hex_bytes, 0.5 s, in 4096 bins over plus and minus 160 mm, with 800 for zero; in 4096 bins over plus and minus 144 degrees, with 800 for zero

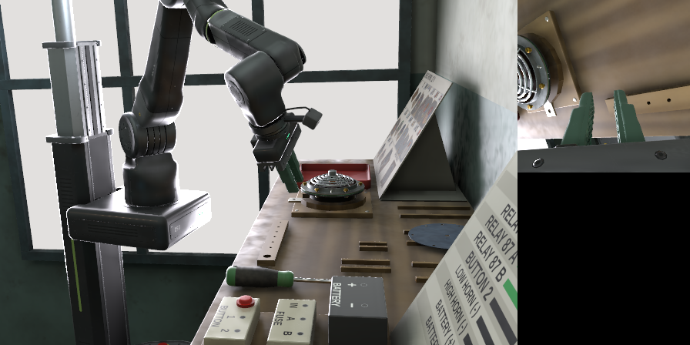R 57 269 1052, 32 87 38, -35 48 -81, 19. Base. Camera 378, -1 23 97, 100 4 0

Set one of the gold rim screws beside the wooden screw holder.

7A85089E475474D5B8D2C800800800
